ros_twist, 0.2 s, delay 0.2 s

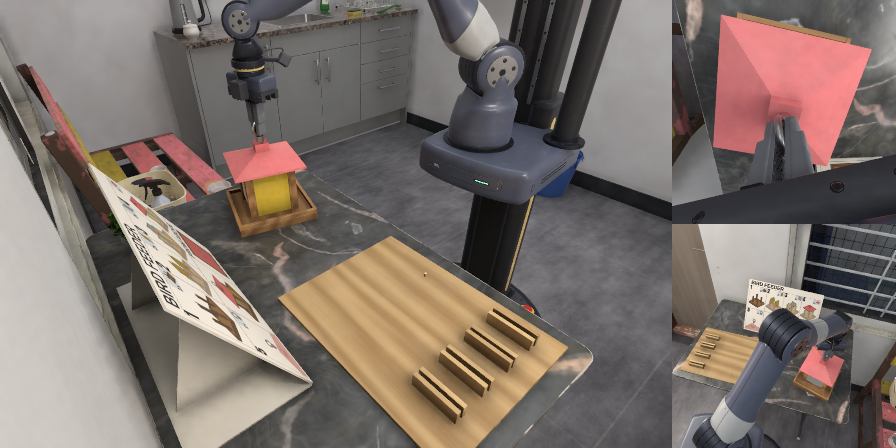R 478 -315 216, 0 0 -100, -15 99 0, 5. Base. Camera 925 451 545, -54 -62 -57, -74 68 -4

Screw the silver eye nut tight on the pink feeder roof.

twist: {linear: {x: 0.000, y: 0.000, z: 0.000}, angular: {x: 0.00, y: 0.00, z: -0.18}}
gripper: {position: 0.000}
cmd_vel: {linear: {x: 0.000, y: 0.000}, angular: {z: 0.00}}
